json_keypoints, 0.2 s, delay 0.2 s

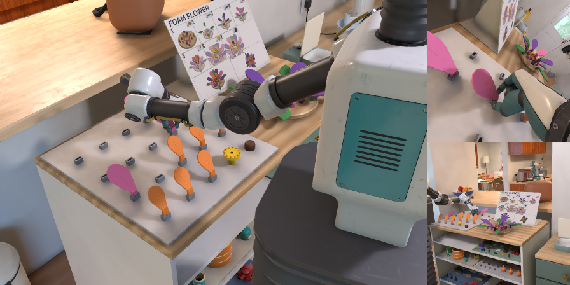R 569 -348 39, 1 0 -100, -26 -97 0, 7, tips 15 30 124, 16 60 126, 6 43 74, -10 40 66, -21 39 59. Base. Camera -7 583 774, 35 -73 -59, -91 -42 -2
{"arm": {"points": [568.7, -347.8, 159.0, 572.8, -335.1, 39.0, 565.9, -360.9, 39.1], "thumb": [15.0, 30.0, 124.1], "index": [15.7, 60.1, 125.7], "middle": [6.1, 43.2, 74.0], "ring": [-9.7, 40.1, 66.0], "little": [-21.0, 39.4, 59.3]}, "base": [0.0, 0.0, 0.000]}

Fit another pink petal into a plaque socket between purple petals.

{"arm": {"points": [568.8, -347.4, 159.3, 572.2, -338.0, 39.3, 567.0, -357.3, 39.3], "thumb": [16.0, 41.0, 122.1], "index": [16.7, 54.1, 123.7], "middle": [6.1, 43.4, 69.9], "ring": [-9.7, 40.1, 61.3], "little": [-20.2, 39.4, 55.1]}}
